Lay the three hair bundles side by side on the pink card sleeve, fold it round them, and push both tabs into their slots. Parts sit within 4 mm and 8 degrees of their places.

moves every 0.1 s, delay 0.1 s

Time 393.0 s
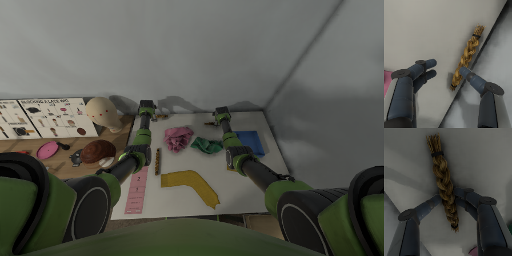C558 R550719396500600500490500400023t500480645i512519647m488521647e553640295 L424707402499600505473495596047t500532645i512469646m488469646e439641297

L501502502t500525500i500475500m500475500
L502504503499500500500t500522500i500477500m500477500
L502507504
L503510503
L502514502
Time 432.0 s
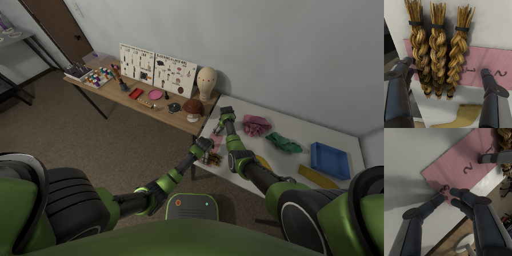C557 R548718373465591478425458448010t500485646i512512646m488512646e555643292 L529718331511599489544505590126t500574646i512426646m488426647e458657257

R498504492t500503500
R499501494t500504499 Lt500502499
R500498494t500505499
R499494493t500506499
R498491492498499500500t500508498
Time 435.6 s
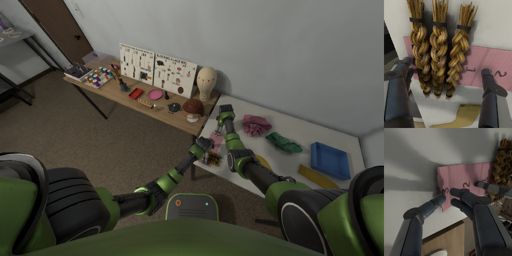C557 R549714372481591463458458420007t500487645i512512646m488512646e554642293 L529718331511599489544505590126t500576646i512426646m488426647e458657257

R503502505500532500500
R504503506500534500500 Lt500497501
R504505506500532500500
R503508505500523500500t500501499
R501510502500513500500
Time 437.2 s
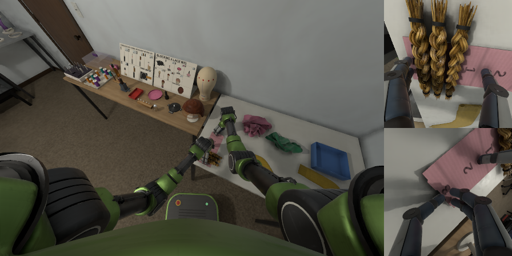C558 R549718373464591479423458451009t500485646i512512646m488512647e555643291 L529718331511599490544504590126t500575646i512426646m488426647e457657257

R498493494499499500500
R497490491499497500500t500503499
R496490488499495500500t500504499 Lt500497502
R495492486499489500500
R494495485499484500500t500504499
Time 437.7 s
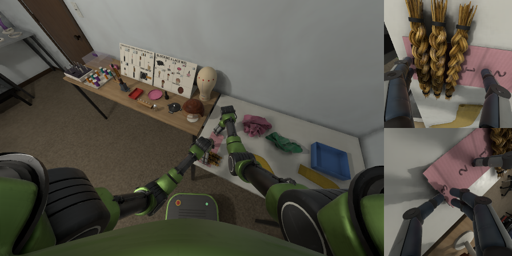C558 R548714371465591477424458450010t500485647i512512646m488512646e555644289 L529718331511599489544504590126t500575645i512426646m488426647e457657257

R494498484499480500500t500503499
R495500484499478500500
R495502485499477500500
R495503486500477500500
R496504487500479500500
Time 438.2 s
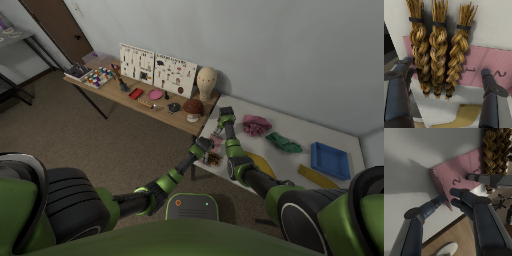C558 R546713366473591469440458431007t500488645i512512646m488512646e554647285 L529718331511599489544504590126t500575646i512426646m488426647e458657257

R497503488500482500500
R498502492499488500500
R500501497t500500499
R504498505
R507497512 Lt500496501
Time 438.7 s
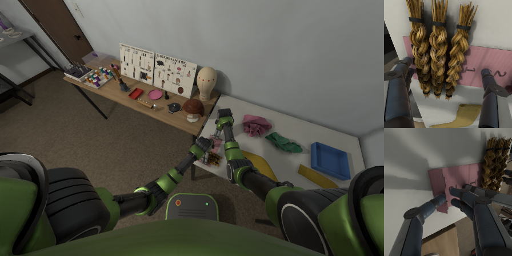C557 R546713362480591463457458420008t500487645i512512646m488512646e553648283 L529718331511599489544504590126t500575646i512426646m488426647e458657257

R510498518
R511500521t500500501
R510503519
R508504514t500499501
R504503508
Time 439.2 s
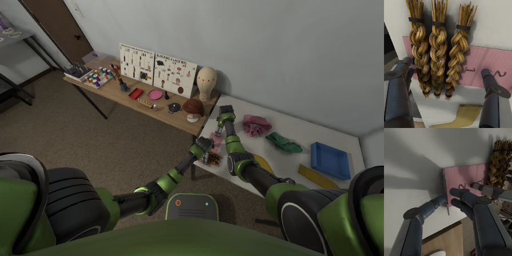C558 R549713369480590462458457420007t500488645i512512646m488512646e554643291 L529718331511599489544505590126t500575645i512426646m488426647e458657257

hold
hold
R500500500
hold
hold
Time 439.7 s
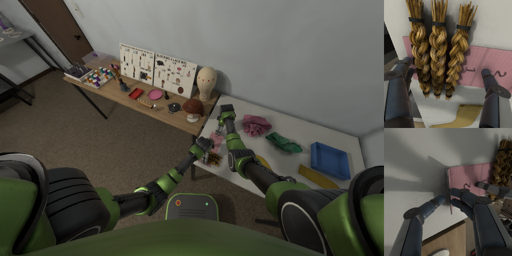C558 R550714371481591462458458420008t500487646i512512646m488512646e555642293 L529718331511599489544505590126t500575645i512426646m488426647e458657257

hold
hold
Rt500493500i500507500m500507500 L498501498
Rt500485500i500516500m500515500 L497496498497501502500t500496502
Rt500479500i500521500m500521500 L496486496497502502500
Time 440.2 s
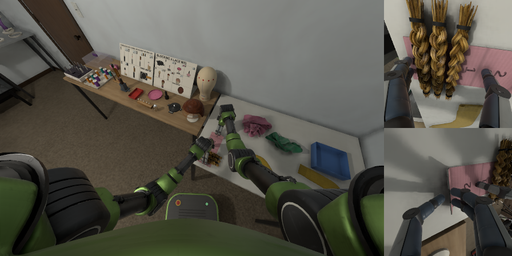C558 R550714371481591462458458420014t500483646i512515646m488515646e555642293 L529718331511599489544505589126t500575645i512426646m488426647e458657257

R499499498501500500500 L494477493499502502500
R498499496502500500500 L490473483502502501500t500500501
R497499494503500499500 L485477471505501501500t500503499
R496499492505500498500 L479487457509500501500
R495498492506500497500 L475496448512500501500
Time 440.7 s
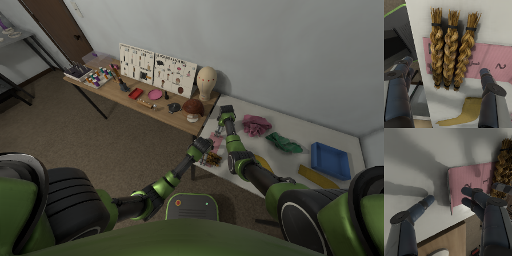C558 R550714370481592465458460419052t500465646i512533646m488534646e554643290 L525710324509599491546504589126t500574647i512426646m488426647e454658252

R495499490506499496500 L474504443515499501500
R494499490506499496500 L474509444516499500500
R495500490507500496500 L477516450515499499500
R495501491507500497500 L481521460513500498500
R496502492506500497500 L487525472509500498500
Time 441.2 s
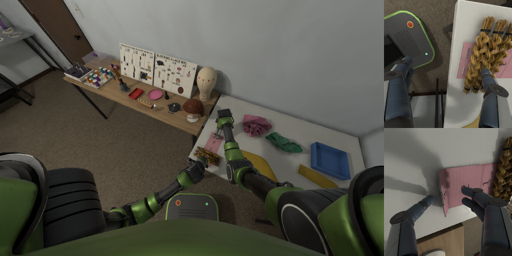C558 R548714367486595473456470415052t500465646i512534646m488534646e553648282 L515713303508599513545485588126t500575646i512426646m488426647e432657234

R497503494505500498500 L492527483506501498500
R498503495504500498500 L496524491
R499503496504500498500 L499520496
R499503496 L500513499
R499502497502500499500 L500508499
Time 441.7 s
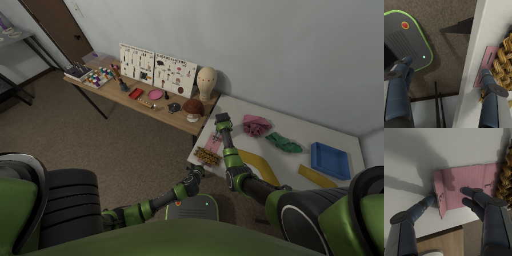C558 R547716365489597480455478413052t500465646i512534646m488534646e553651275 L512723298510598520545478586126t500575646i512426646m488426647e423655231

R499501496
R498500495 L499504499
R497496494
R496491493
R496484492
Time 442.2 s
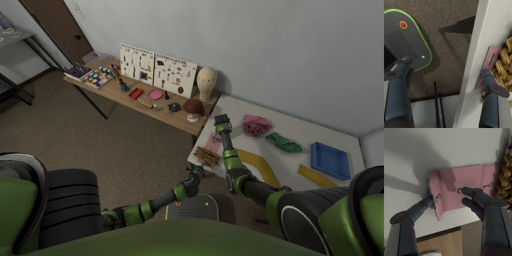C557 R546716364490598481455479413052t500465646i512534646m488534646e552652273 L512724298511597521545476586126t500576645i512426646m488426647e423655232

R496479492
R496474490501500500500t500501500 Lt500498501
R495470488
R493468484502500499500 Lt500497501
R491467481503500498500
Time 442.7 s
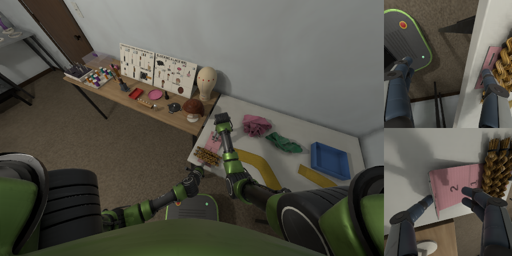C557 R544705360490598483455480413053t500464646i512534646m488534646e552654269 L512724298511597521545476586126t500576645i512426646m488426647e423655232

R488468476504500498500
R486470473505500497500 Lt500497501
R484475469506500496500t500502499
R483480466507500496500
R482487464508500496500
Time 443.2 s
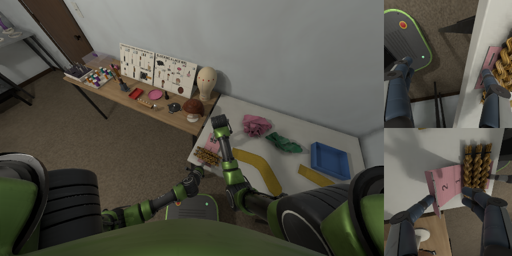C557 R539693349495599491454489412053t500464645i512534646m488534646e552657259 L512724298511597521545476586126t500576645i512426646m488426647e423655232

R481493462508500496500 Lt500496502
R481499463508500496500
R482504465506500497500t500503500
R485508469504500498500
R487509475502500498500
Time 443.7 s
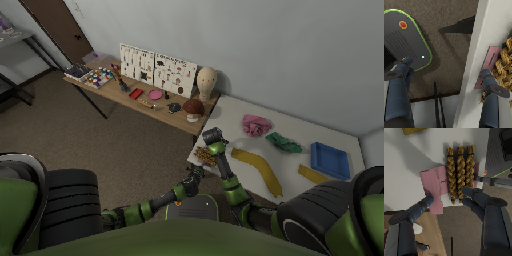C557 R532691335501600503454503411053t500464645i512534646m488534646e555659243 L512724298511597521545476586126t500576645i512426646m488426647e423655232

R491508482501500499500 Lt500495502
R494507488
R497505493500500500500t500501501
hold
hold
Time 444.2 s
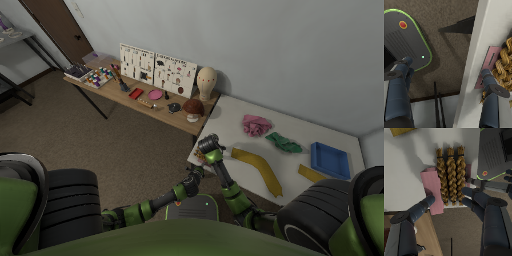C557 R528693329502600505454505411050t500466645i512534646m488534646e558659236 L512724298511597521545476586126t500576645i512426646m488426647e423655232

Lt500495502
Rt500499500
hold
hold
Rt500499500
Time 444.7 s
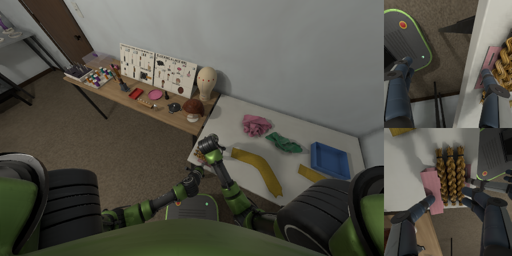C557 R528693329502600505454505411051t500466646i512534646m488534646e558659236 L512724298511597521545476586126t500576645i512426646m488426647e423655232

R501500502t500499500
R505499508499500501500t500499500
R510497518497500502500t500499500 Lt500494503
R516493532495500503500t500499500
R522491543492500504500
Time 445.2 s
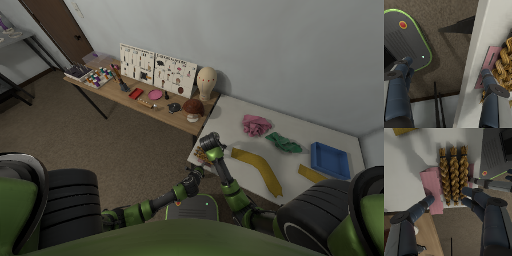C557 R530693332501600503454503411052t500465646i512534646m488534646e557659238 L512724298511597521545476586126t500576645i512426646m488426647e423655232

R526488552488500506500
R529488557485500508500
R531490560484500508500
R532497559485500508500
R531508556486500507500 Lt500495502
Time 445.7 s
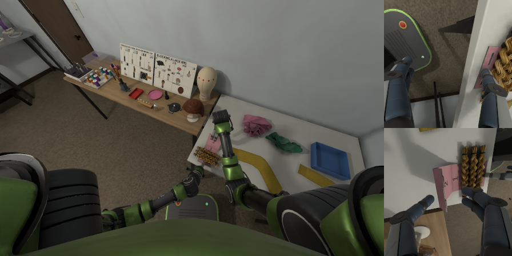C557 R541689355491598483455481413053t500464646i512534646m488534646e551655263 L512724298512597521545476586126t500575646i512426646m488426647e423655232

R527521549487500507500t500501500
R520535537488500507500 Lt500495501
R512544521489500506500
R502546503493500504500
R494541487
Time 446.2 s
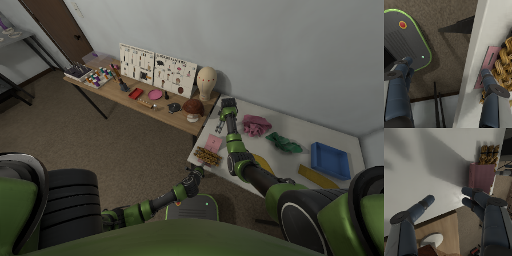C558 R550701371481591464458459419052t500465646i512534646m488534646e554644289 L512724298512597521545476586126t500575645i512426646m488426647e423655231

R487531474504500499500
R484522467509500496500
R483518467513500493500
R485516469514500493500
R487513473512500494500
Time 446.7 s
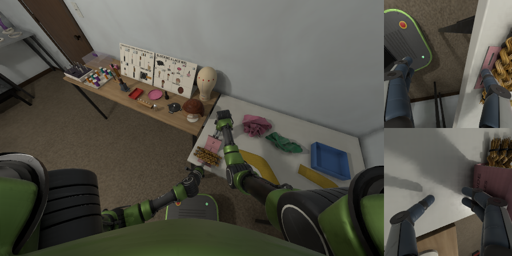C558 R545713361485595472456468416052t500465646i512534646m488534646e553650278 L512724298511597521545476586126t500575645i512426646m488426647e423655232

R489508476
R490503479502500499500
R491500481497500501500 Lt500495503
R491499482494500503500m500500501
R492498485493500504500 Lt500495503
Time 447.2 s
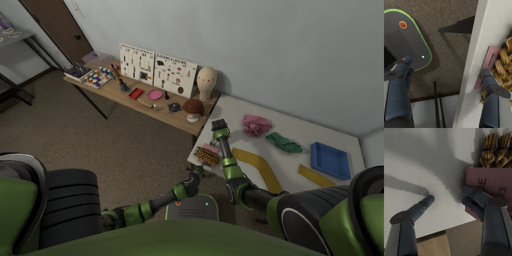C557 R540716352488597478455475414051t500465646i512533646m488533646e552655264 L512724298511597521545476586126t500575645i512426646m488426647e423655232

R494498488494500503500m500502501
R495500490496500502500i500504501
Ri500505501m500506501
Ri500506501m500507501 Lt500496501
R499503497499500500500i500507502m500508501
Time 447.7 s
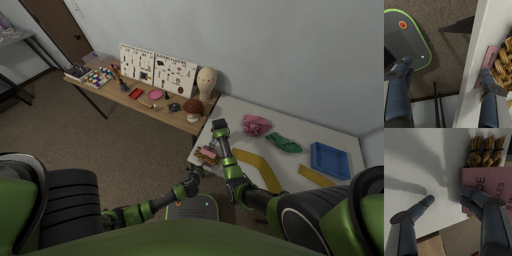C557 R538714348485595472457468416048t500465646i512530646m488530646e552655264 L512724298512597521545476586126t500575646i512426646m488426647e423655232

R499503497i500507502m500508501
Ri500507502m500508501
hold
hold
hold
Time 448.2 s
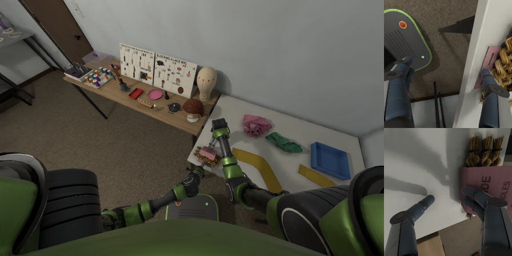C557 R538714348485594471457467416054t500465646i512536647m488537647e552655264 L512724298512597521545476586126t500575645i512426646m488426647e423655232

Ri500502500m500501501
Ri500501500
R500500499m500499501
R501496500498500501500i500500499m500499500
R501491502495500503500i500499500m500499500
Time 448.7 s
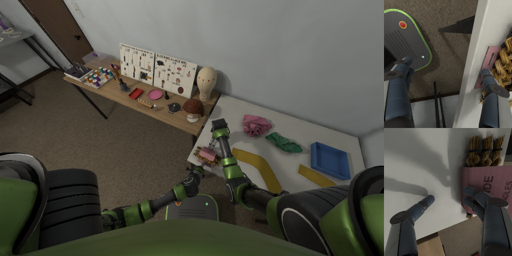C557 R538715348485594471457467416054t500465646i512537647m488537647e552655264 L512724298512597521545476586126t500575645i512426646m488426647e423655232

R500485501494500504500i500499500m500499500
R498481496493500504500i500499500
R494482488493500503500i500499500
R491486481494500503500i500499500m500499500
R488493477495500503500m500499499
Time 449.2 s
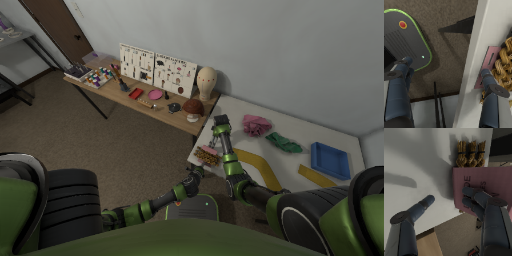C558 R537708346480590462458457420052t500465646i512535647m488534647e552654267 L512724298512597521545476586126t500575645i512426646m488426647e423655232

R489500476 L499502498
R491504481 L499499498
R493505486500500500500i500501500 L498495495
R495505490502500499500 L495493490
R496505491503500498500 L492492485498499501500
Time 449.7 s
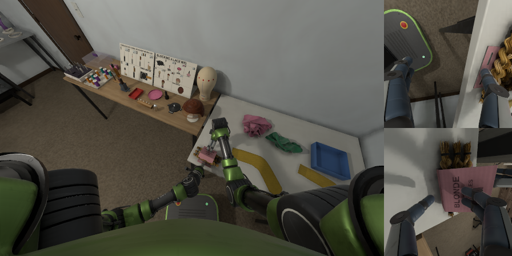C558 R533709338478589459459454421051t500465646i512533647m488533646e552656262 L512723297511597520545477586126t500573646i512426646m488426647e423655231

R496505491504500498500 L492489486494499503500t500500501
R496505491504500498500 L494485490488499507500t500503499
R496506492506500497500 L498483495483500509500
R497505493508500496500 L501485499482501509500
R498505494509500495500 L502490500487501507500
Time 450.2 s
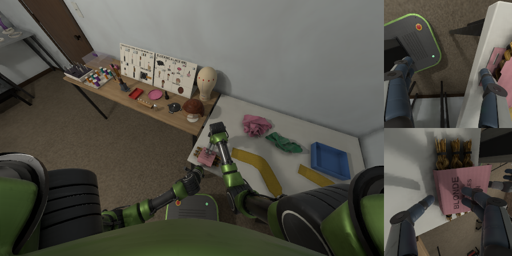C557 R532711335482592465458461418051t500465646i512534647m488533646e552657257 L509718293503600506545493589126t500574646i512426646m488426647e423655231

R498503495509500496500i500501500 Lt500501499
R498502496506500497500
L499499499
hold
hold
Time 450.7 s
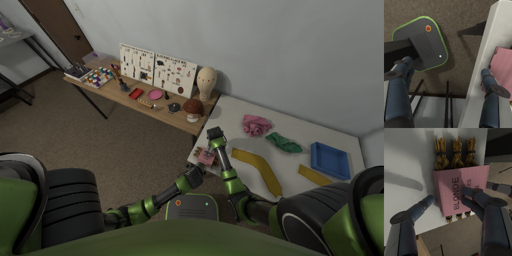C557 R531712334486596474456470415052t500465646i512534647m488533646e553658250 L509716293499600498546502589126t500575645i512426646m488426647e429657233

hold
R499500499 L500500501
R497500498 L500500503
R496500496 L501500504
R497500495 L502499505
R498500495 L503499505t500501500
